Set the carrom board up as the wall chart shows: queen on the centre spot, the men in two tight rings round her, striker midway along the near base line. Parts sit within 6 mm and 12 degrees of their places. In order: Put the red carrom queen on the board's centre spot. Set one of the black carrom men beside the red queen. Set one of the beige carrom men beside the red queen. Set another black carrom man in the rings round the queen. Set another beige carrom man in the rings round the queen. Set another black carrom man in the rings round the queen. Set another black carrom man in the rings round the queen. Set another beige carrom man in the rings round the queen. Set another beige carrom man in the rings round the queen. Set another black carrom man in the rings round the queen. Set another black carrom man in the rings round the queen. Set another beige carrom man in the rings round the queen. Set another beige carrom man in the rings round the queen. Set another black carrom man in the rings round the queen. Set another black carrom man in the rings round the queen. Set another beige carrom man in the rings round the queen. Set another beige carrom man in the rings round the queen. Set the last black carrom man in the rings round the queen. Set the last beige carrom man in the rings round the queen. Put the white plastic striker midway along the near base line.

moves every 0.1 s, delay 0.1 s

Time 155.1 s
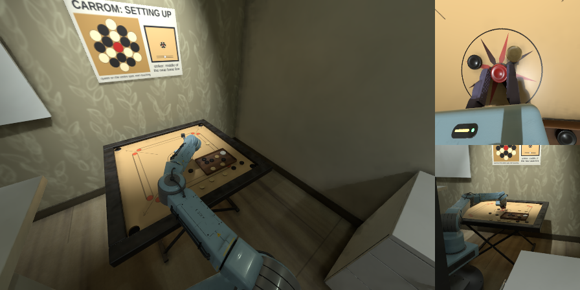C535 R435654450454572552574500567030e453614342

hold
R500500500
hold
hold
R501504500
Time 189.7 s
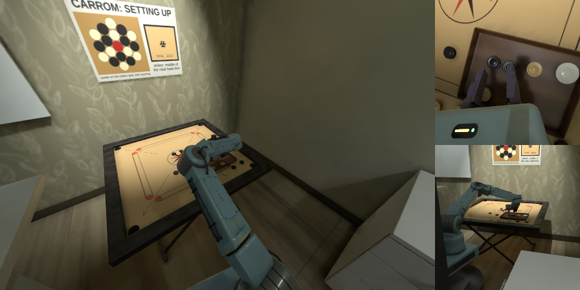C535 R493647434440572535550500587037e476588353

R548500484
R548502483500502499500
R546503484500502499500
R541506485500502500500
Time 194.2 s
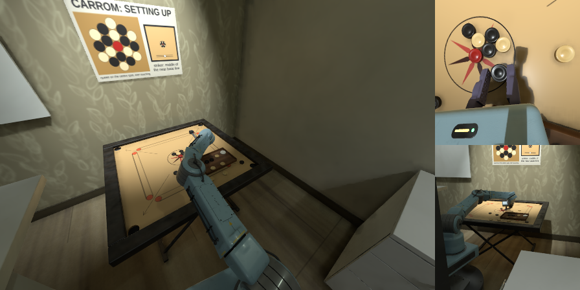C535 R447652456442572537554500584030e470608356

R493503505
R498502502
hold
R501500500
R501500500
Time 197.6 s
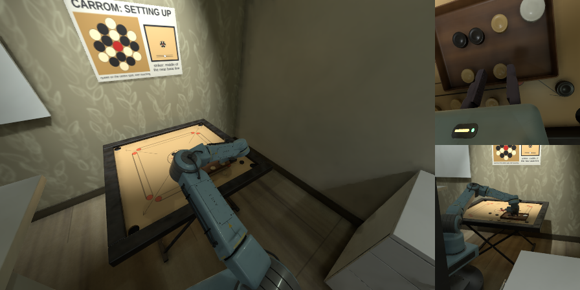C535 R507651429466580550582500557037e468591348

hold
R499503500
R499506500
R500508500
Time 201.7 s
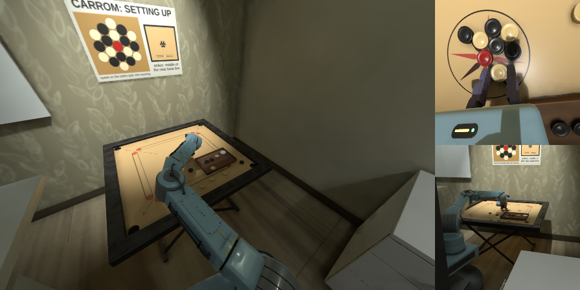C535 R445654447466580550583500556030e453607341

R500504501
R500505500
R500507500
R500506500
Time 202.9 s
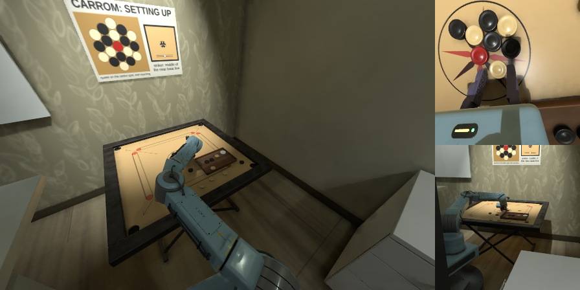C535 R446657445466580550583500556037e451607339

R499501486
R497501491
hold
hold
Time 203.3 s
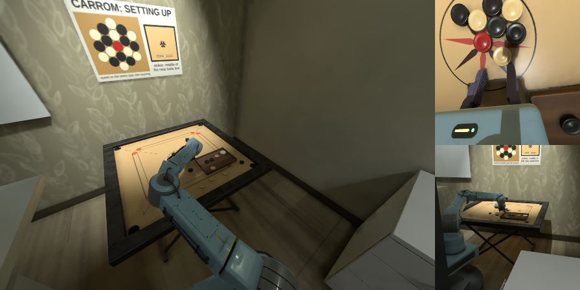C535 R446657441466580550583500556037e449606335

R500499500500500500473
R500500500
R500500500
hold
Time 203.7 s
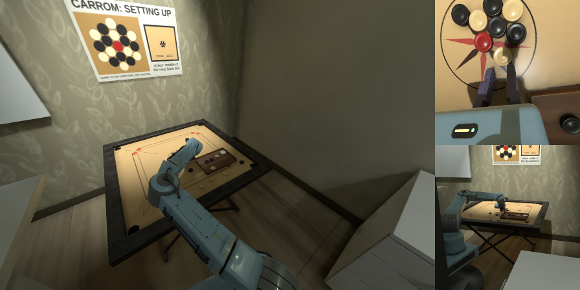C535 R446657441466580550583500556010e449606335

R500500501
R498500503
R496500506
R495500507e503505506
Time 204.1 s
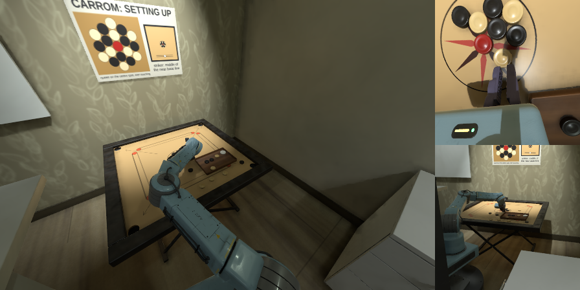C535 R445657442466580550583500556010e450607336

R495501507e503506506
R497501505e502505504
R499500502
R502496499
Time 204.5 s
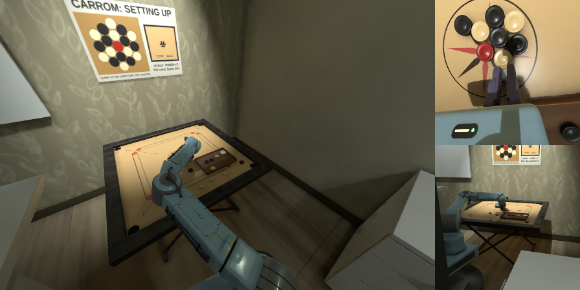C535 R444657444466580550583500556010e450609338

R505490496500500500528
R515484491
R525482487
R535487482
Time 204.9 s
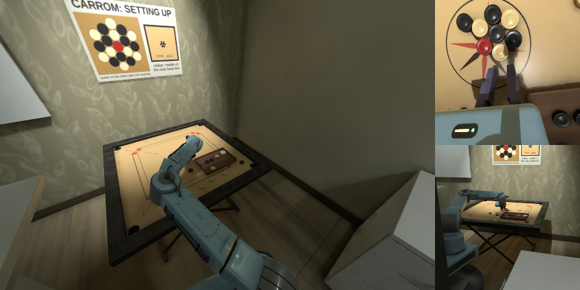C535 R450651441466580550583500556032e450603335

R542494478
R545499477e501487495
R546500477e503488498
R545501477e505487500
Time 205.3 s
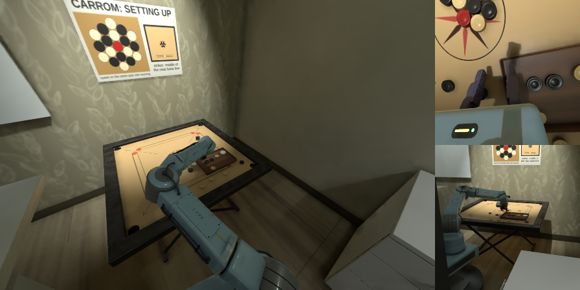C535 R469650431466580550583500556038e450596333

R546499477e507487503
R544500478e508490505
R540501480
R529503485
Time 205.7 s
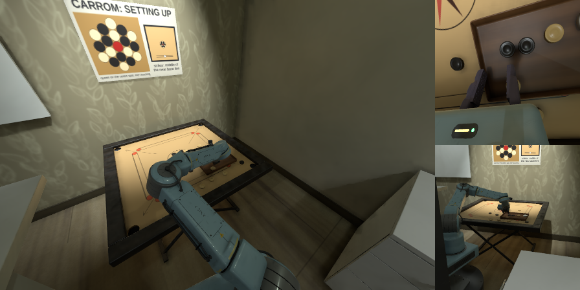C535 R487650421466580550583500556038e454591334

R518504491
R509503496
hold
hold
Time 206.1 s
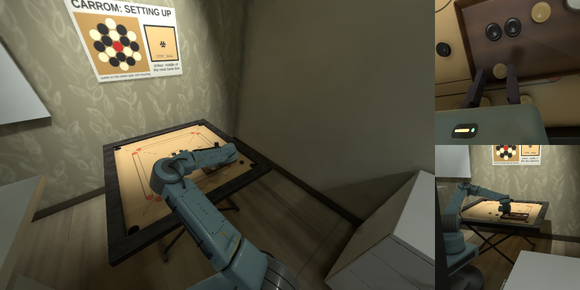C535 R492651419466580550583500556038e455590336

hold
R500503500
R500507500
R500508500
R500507500
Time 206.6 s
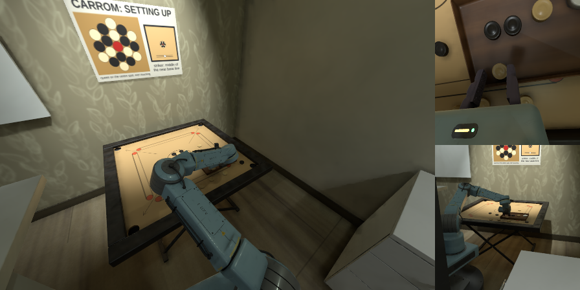C535 R492653419466580550583500556038e455591336

R501508500
R500509500
R499506499
R498502499
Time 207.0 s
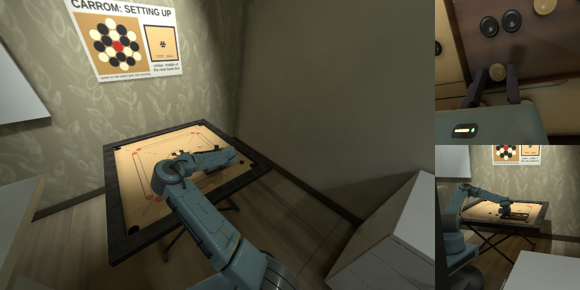C535 R492656419466580550583500556038e455593337

hold
R499500500
R500500500500499500489
hold
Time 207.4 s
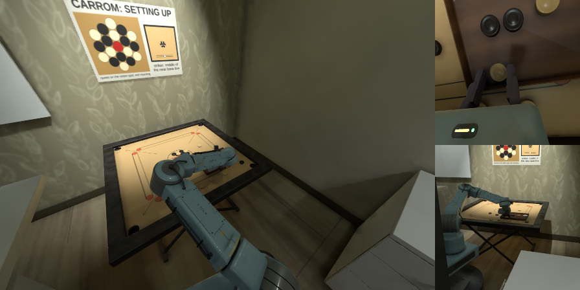C535 R492656418466580550582500557037e455593337

R500500500500500500500
hold
R500499500500500500494
R499495501
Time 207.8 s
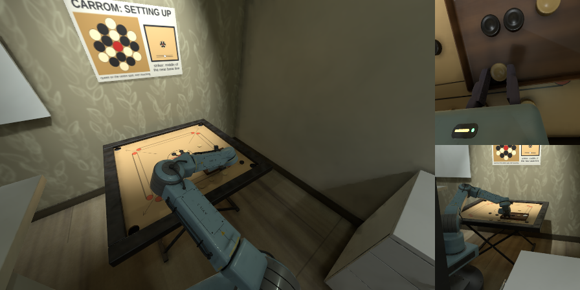C535 R492656418466580549582500557030e455593337

R496490503500499500500
R488486509500497500500e501497499
R479485516500494500500e501498500
R469490524500492500500e503502504
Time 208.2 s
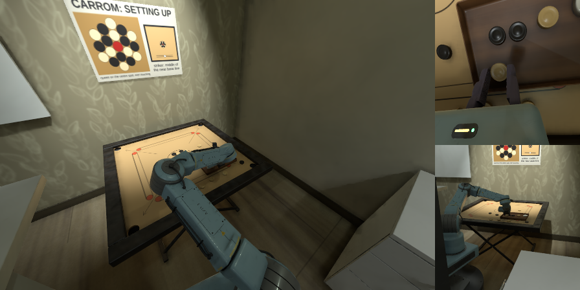C535 R487651422464580548580500561030e455591336

R464496528500490500500e505506509
R461501530500489500500e506511512
R461500530500489500500e508512515
R461500530500489501500
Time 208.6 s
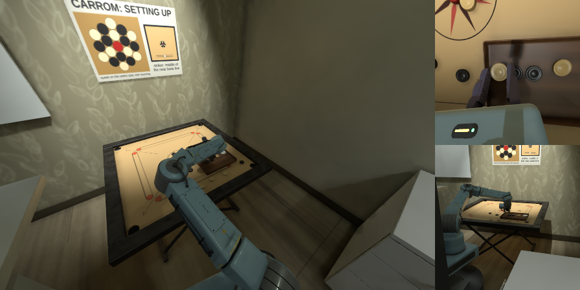C535 R470650435457580541569500572030e458595341

R462501530501490501500
R463504529501490500500
R466506526501491500500
R475507520500493501500
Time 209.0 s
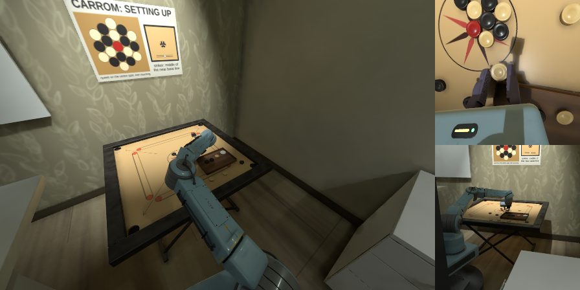C535 R455651447452580535558500581030e464601349

R484506513500495501500
R493504506
hold
hold
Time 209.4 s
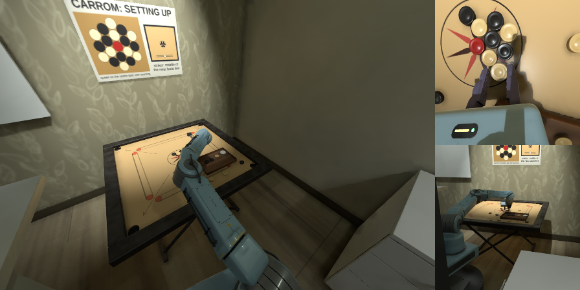C535 R450653450449580533554500584030e467605353

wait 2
R500504501
R500507501
R499510501
R498509501
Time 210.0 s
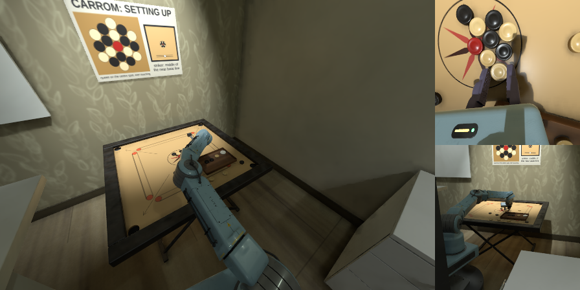C535 R450655451449580533555500584030e467606353

R498506502
R499502501500500500515
R499500500500500500507
hold
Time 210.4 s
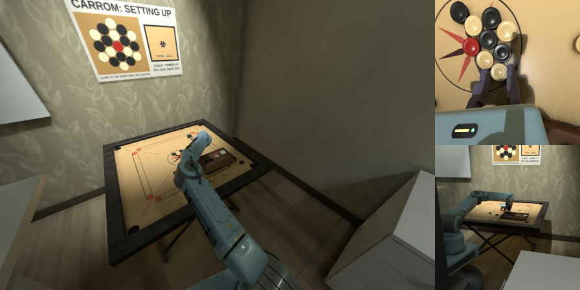C535 R450657451450580533555500584032e467607353

R500500500
R501499500
R503495500
R507489500500501500500
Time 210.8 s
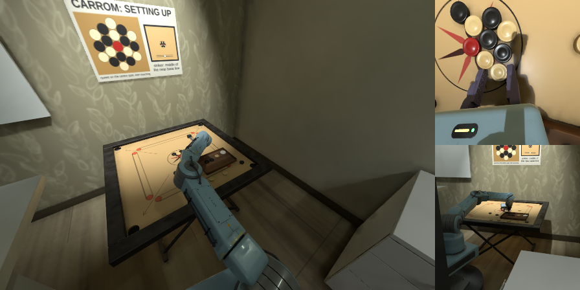C535 R450657451450580533555500584037e467607353

R519484497500505500500e497489495
R533482493500508500500
R543484491500511500500
R549487491500512500500
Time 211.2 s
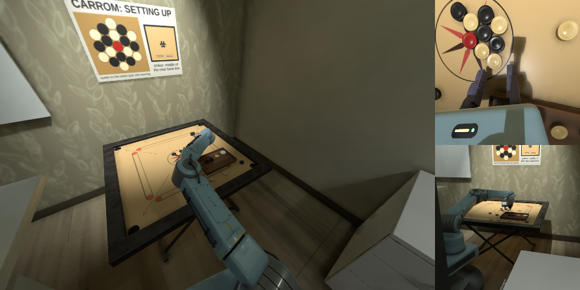C535 R460650449452580537561500579037e466600351

R550493490500513500500
R551498489500513500500e500492497
R550500489500513499500e501495499
R551500490499513499500e504496502
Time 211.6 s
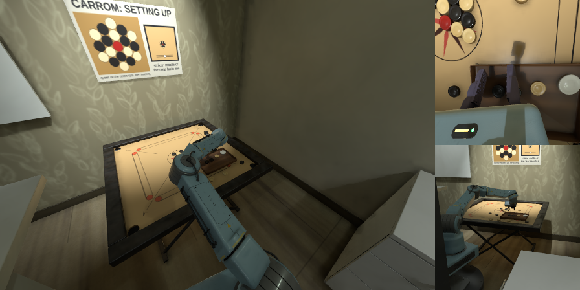C535 R482647445460579546575500566037e466595349

R551500490499513500500e506496503
R552501490500513500500
R551501489500513500500
R550500489500513500500
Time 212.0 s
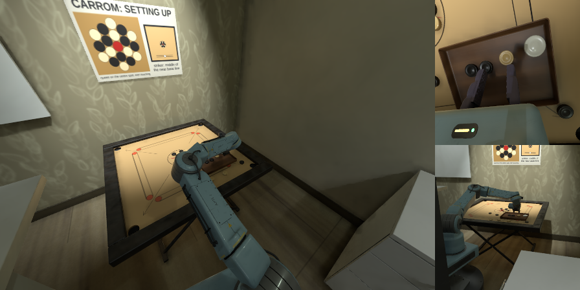C535 R504647440470580552587500550037e470593351

R550500490500512500500
R550500490500512499500e513501510
R551503490500513499500e514504511
R547507490500512500500e514505511
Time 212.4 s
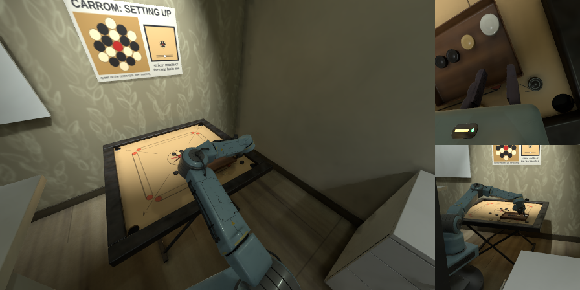C535 R526648436480580557594500533037e475593355

R537508492500509500500
R524507495500506500500
R512504497499504500500
hold
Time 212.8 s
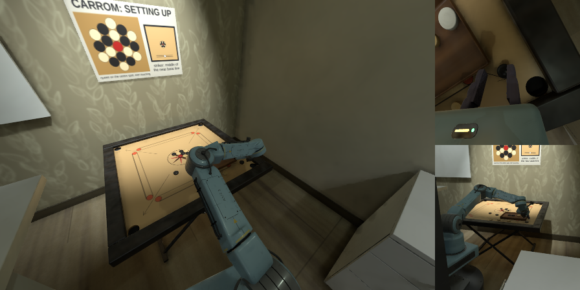C535 R540651433487580559598500521037e480594358

R499500500
hold
hold
R500504501
R500508501
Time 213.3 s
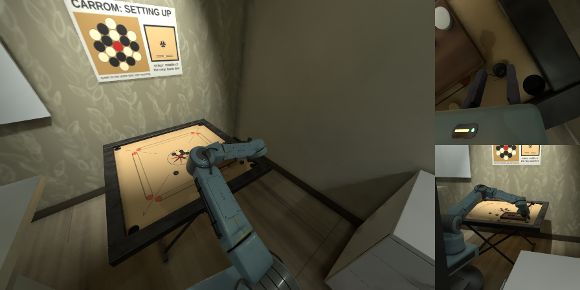C535 R540651433488580559598500521037e480595358

R500510500
R500510500
R500510500
R500508500
